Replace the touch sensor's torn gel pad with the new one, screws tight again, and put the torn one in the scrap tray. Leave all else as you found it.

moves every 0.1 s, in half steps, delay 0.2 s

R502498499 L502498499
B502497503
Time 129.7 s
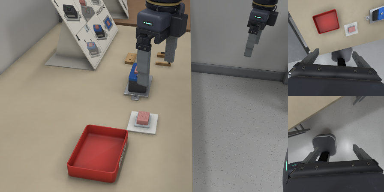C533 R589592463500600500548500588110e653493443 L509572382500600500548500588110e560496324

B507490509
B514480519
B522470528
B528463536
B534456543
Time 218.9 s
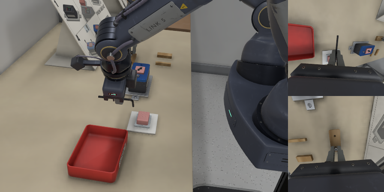C533 R494626518500600499401500513009e557519525 L489612412504591542511458590004e541508362

R502504499
hold
hold
R502500499500500500508
hold
hold
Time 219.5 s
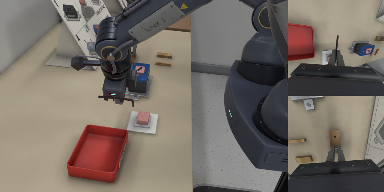C533 R494627518500600499401500513009e556520525 L489612412504591542511458590004e541508362

hold
hold
hold
R503490501500506500500
R503480501500512500500
R503466498502520499500
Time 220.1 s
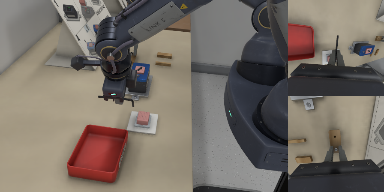C533 R494627518500600499401500513017e556520525 L489612412504591542511458590004e541508362

R503458494502528499500
R501458486500534500500
R503466477500538500500
R505472469500538500500
R505478462500538500500
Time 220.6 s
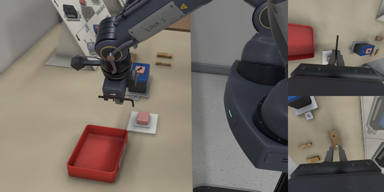C533 R495618516500600500407500536017e559515522 L489612412504591542511458590004e541508362

R503482459500540500500
R503482459500540500500
R505482458500540500500
R505484458500538500500
R504484456500540500500
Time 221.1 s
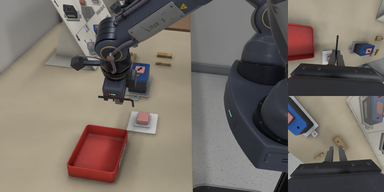C533 R495613506500600500426500567017e560510516 L489612412504591542511458590004e541508362

R503484459500540500500
R504488460500540500500
R505492462500540500500
R505496462500538500500
R505498462500538500500
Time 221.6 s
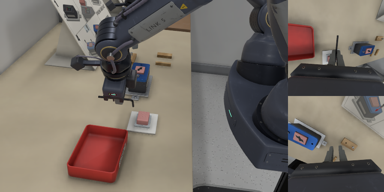C533 R496610495500600500456500590017e560507509 L489612412504591542511458590004e541508362

R507498461500540500500
R508500463500540500500e495498484
R507500465498540501500e495498484
R506500466498540501500
R506498466500540500500
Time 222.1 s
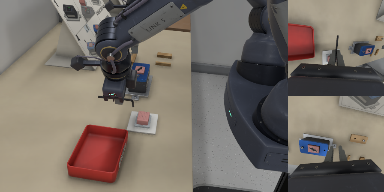C533 R497609485500600500490500599017e559505503 L489612412504591542511458590004e541508362

R506500466500540500500
R505502465500540500500
R505504465500540500500
R506502464500538500500
R507500465500538500500
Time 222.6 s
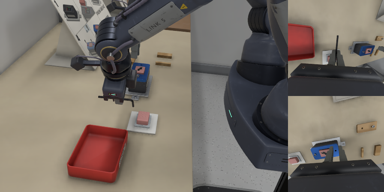C533 R498610476500600500527500596017e558504496 L489612412504591542511458590004e541508362

R507498465500540500500
R507500468500540500500
R507500465498540501500
R506500466498538501500
R506500466500538500500
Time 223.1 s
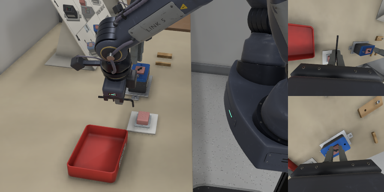C533 R499610467500600500560500580017e557503489 L489612412504591542511458590004e541508362

R507500468500538500500
R506500466500538500500
R506498471500536500500
R504498472500534500500
R505500476500538500500
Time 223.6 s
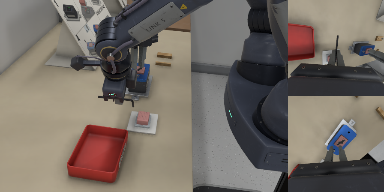C533 R500611458500600500584500554017e557502481 L489612412504591542511458590004e541508362

R504500484500564500500
R504498495500592500500
R503498501501608502500
R501500502501610502500
R503500501500612500500
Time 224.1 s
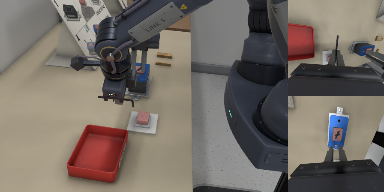C533 R501611454500600500600500498017e559502472 L489612412504591542511458590004e541508362

R502498499500604500500
R503498501500566500500
R501498502
hold
hold
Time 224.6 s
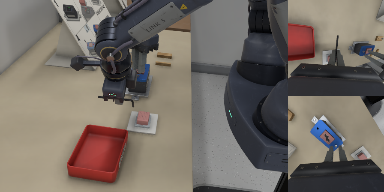C533 R501611454500600500568500426017e561502462 L489612412504591542511458590004e541508362

hold
hold
hold
R504500502
Re498500508
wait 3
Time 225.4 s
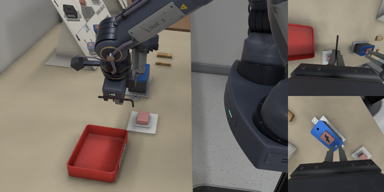C533 R501611454500600500568500427017e561502463 L489612412504591542511458590004e541508362

R502502499500504500500
R502506499500508500500
R503510501500514500500
R503512501500518500500
R503514501501520502500
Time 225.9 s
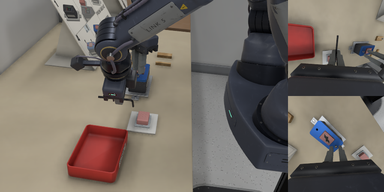C533 R501612454500600500565500424017e561502463 L489612412504591542511458590004e541508362

R501516502499518503500
R503512501498514501500
R503508501500510500500
R502504499500506500500
hold
